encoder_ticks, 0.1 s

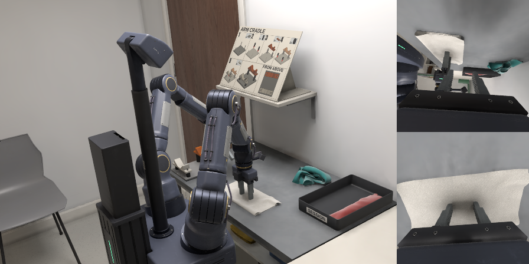R joints -52 50 -20 103 -2 41 38, 383 44 14, 0 0 -100, 1 -100 0, 49. L joints 17 30 -4 97 36 70 52, 453 194 118, 0 -81 -59, 100 0 0, 44. Torso joints 430. Base. Camera -540 -1269 913, 46 82 -35, 85 -52 -11
1459,2620,1825,3219,2029,2513,2481,49,2244,2386,2003,3156,2454,2849,2636,44,430,0,0,2048

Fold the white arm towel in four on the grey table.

1459,2621,1826,3219,2030,2513,2481,44,2244,2387,2003,3156,2454,2849,2636,44,430,0,0,2048
